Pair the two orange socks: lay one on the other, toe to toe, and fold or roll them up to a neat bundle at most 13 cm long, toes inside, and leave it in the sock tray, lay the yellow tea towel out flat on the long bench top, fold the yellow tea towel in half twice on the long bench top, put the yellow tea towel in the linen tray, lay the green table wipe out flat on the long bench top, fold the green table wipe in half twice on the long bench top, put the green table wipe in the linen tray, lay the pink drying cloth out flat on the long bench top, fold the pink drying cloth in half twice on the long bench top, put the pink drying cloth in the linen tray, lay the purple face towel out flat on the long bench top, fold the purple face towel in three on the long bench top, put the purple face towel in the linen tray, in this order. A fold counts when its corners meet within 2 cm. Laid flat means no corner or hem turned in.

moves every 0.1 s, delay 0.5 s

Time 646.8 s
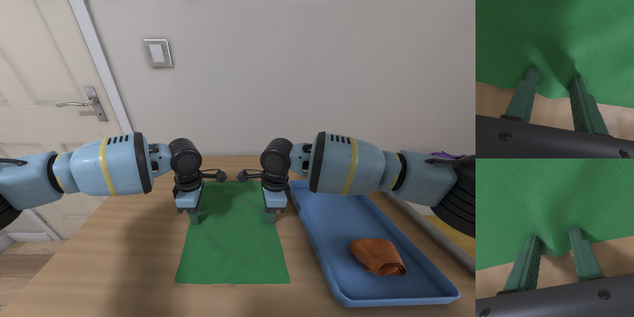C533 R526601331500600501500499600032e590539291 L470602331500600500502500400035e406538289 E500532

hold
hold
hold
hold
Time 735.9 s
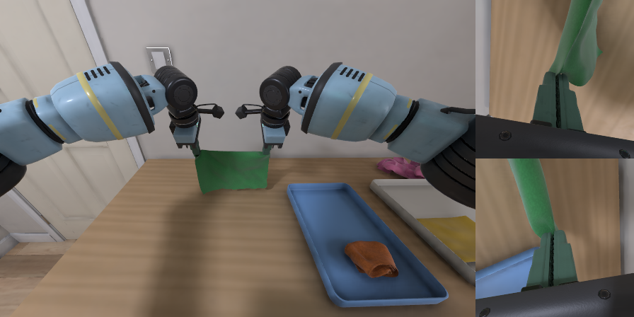C533 R525562363499592538499462592002e580525292 L468562364499593538502538407001e414524290 E500532

R501511497506500500500 L499512497
R501507484 L500507484502500500500e486498495
R500504478 L501504478
R500504478499500500500 L501504476499500501500
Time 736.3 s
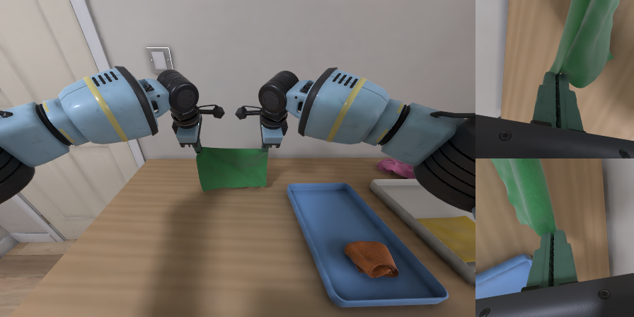C533 R525564371499588548499452588002e578527292 L468564372499588547502547412001e415527290 E500532

R500504479498500500500 L501505477498500500500
R500505478497500500500 L501505477498500500500
R500505477 L499504477497500500500
R500505476498500500500e510492495 L499503477
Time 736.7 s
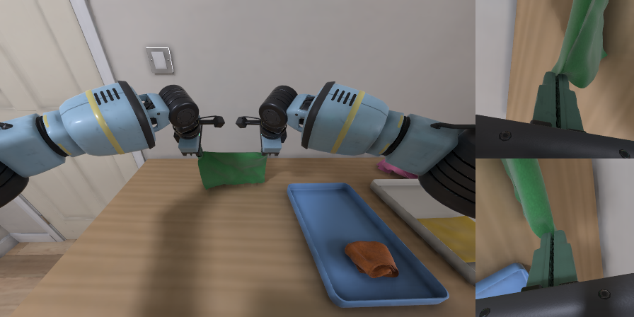C533 R525568367499584554499446584002e585529291 L468568367500584554502554416001e409527289 E500532

R501505477497500500500 L499504478497500500500
R501505478497500500500 L499505478497500500500
R501507479497500500500 L500507478497500500500
R501508479497500499500 L501507478497500500500e494498496
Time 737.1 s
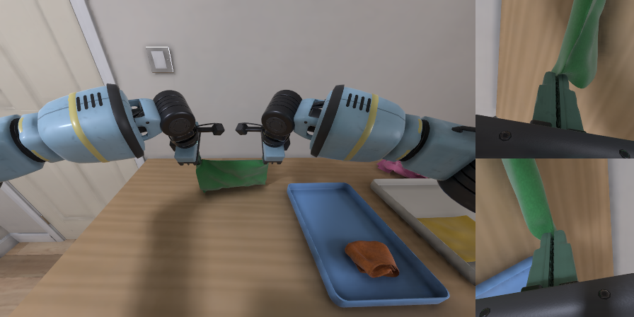C533 R525569359499586551499449586002e590529290 L469570358499586552501552414001e405527286 E500532

R501508478497500499500e507501498 L500508479497500500500
R500509478497500500500 L500509479497500500500e494501497
R500510480497500500500e506500498 L500510479497500500500
R500516480496500500500 L499516479497500501500e494508499
